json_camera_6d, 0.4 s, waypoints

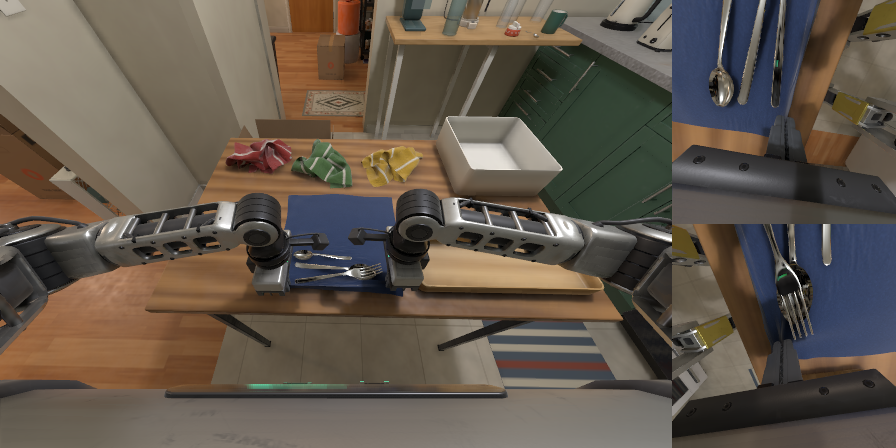R 119 123 484, 0 65 76, 2 -76 65, 2. L -110 130 478, 0 65 76, -2 76 -65, 2. Base. Head 0 54. Camera 1338, 0 -58 -81
{"right": {"position": [0.119, 0.123, 0.484], "rotation": [-1.000, -0.013, 0.009, 0.015, -0.760, 0.650], "gripper": 0.002}, "left": {"position": [-0.110, 0.130, 0.478], "rotation": [1.000, 0.010, -0.013, -0.016, 0.759, -0.650], "gripper": 0.002}, "base": [0.000, 0.000, 0.000], "head": [0.000, 0.948]}

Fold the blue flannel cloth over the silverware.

{"right": {"position": [0.120, 0.118, 0.477], "rotation": [-1.000, -0.013, 0.009, 0.016, -0.695, 0.719], "gripper": 0.000}, "left": {"position": [-0.110, 0.122, 0.475], "rotation": [1.000, 0.013, -0.008, -0.015, 0.693, -0.720], "gripper": 0.000}, "base": [0.000, 0.000, 0.000], "head": [0.001, 0.947]}
